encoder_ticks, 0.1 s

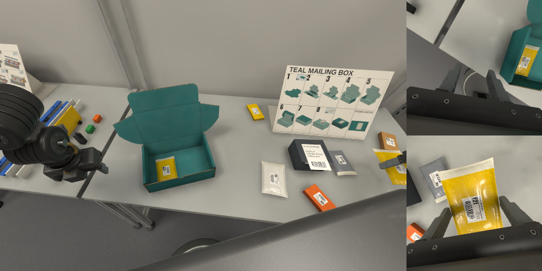R joints 90 112 -100 96 -68 -2 -87, 224 -737 124, 20 -8 -98, -34 -94 1, 94. L joints 110 36 -118 136 -69 -12 7, 427 246 171, 20 0 -98, 1 -100 0, 50. Torso joints 811. Head -14 52. Camera 122 -18 650, 60 -15 -79, -24 -97 0
3074,3323,916,3137,1270,2023,1059,94,3296,2456,706,3598,1262,1913,2131,50,811,1888,2641

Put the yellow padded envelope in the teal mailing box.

3067,3298,932,3288,1251,1979,1205,76,3289,2455,704,3595,1263,1906,2128,50,815,1887,2640
